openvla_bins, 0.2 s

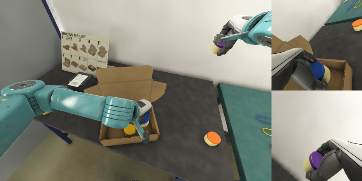R 312 -165 397, 17 26 95, 28 -94 21, 49, tips 15 14 124, 21 79 126, 3 78 125. L 32 120 470, 3 66 75, -55 64 -54, 48, tips 15 -13 125, 21 -76 126, 4 -76 126. Base. Head 4 46. Camera 1374, 0 -69 -72

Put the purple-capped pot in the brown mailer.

128 128 128 128 128 128 90 128 128 128 128 128 128 128 128 128 129 146 146 128 128 128 89 128 128 128 128 128 128 128 128 128 128 128 128 128 128
